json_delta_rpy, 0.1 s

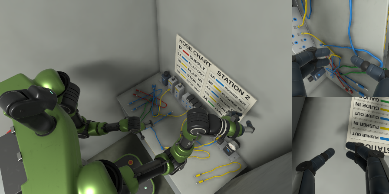R 645 -296 567, 82 0 -57, -15 97 -21, 24, tips 0 -21 145, 12 20 147, -12 20 147. L 398 86 87, 65 0 -76, -73 30 -62, 39, tips 0 28 129, 12 -28 130, -12 -28 130. Base. Camera 212 -380 1277, 22 48 -85, 83 -54 -10

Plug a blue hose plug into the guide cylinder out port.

{"left": {"position": {"x": 6.6, "y": 1.6, "z": 0.6}, "rotation": {"roll": 2.9, "pitch": -0.3, "yaw": -2.9}, "grip": 0.30, "middle": {"middle_x": 0.0, "middle_y": 1.1, "middle_z": 0.6}}}
